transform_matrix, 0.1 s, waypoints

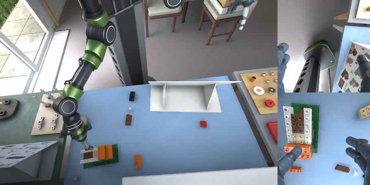R 299 -516 148, -1 -1 -100, -95 32 1, 84, tips 0 -51 145, 12 50 146, -12 50 146. L 328 441 329, 0 0 -100, 82 -58 0, 126, tips 0 75 145, 12 -74 147, -12 -74 147. Base. Camera 634 -374 863, -46 24 -86, 60 79 -10
right matrix: -0.318 -0.948 -0.010 0.299 -0.948 0.318 -0.009 -0.516 0.011 0.006 -1.000 0.148; gripper: 0.084; thumb: 0.000 -0.051 0.145; index: 0.012 0.050 0.146; middle: -0.012 0.050 0.146
left matrix: 0.577 0.817 0.000 0.328 0.817 -0.577 -0.002 0.441 -0.001 0.001 -1.000 0.329; gripper: 0.126; thumb: 0.000 0.075 0.145; index: 0.012 -0.074 0.147; middle: -0.012 -0.074 0.147
base: 0.000 0.000 0.000

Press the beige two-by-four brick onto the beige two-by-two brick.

right matrix: -0.183 -0.983 -0.009 0.234 -0.983 0.183 -0.010 -0.519 0.011 0.007 -1.000 0.134; index: 0.012 0.051 0.146; middle: -0.012 0.051 0.146
